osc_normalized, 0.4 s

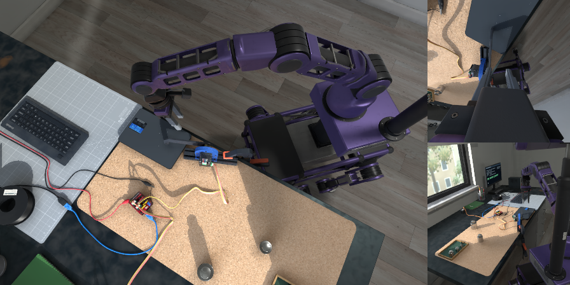R 604 -64 169, -23 10 -97, -36 -93 -1, 32. Camera 603 351 1020, -10 -34 -93, -96 27 0

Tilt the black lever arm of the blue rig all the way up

[0.068, 0.141, -0.463, 0.005, 0.033, -0.045, 0.19]
